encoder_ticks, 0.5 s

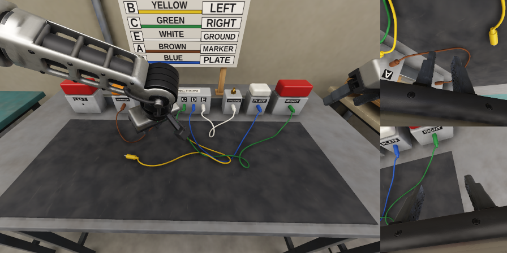R joints 124 83 -108 115 -96 77 34, 449 -384 172, 50 -1 -86, -2 -100 0, 66. L joints 114 20 -119 110 -100 81 126, 457 117 71, 39 31 -87, -61 79 0, 26. Torso joints 349. Base. Head 0 43. Camera 123 0 386, 73 0 -68, 0 -100 0
3460,2997,819,3362,950,2929,2435,66,3349,2277,698,3304,910,2974,3486,26,349,0,0,2048,2049,2537

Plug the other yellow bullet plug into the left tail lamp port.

3459,2997,819,3362,949,2928,2435,65,3342,2278,681,3322,974,3039,3696,26,350,0,0,2048,2048,2536
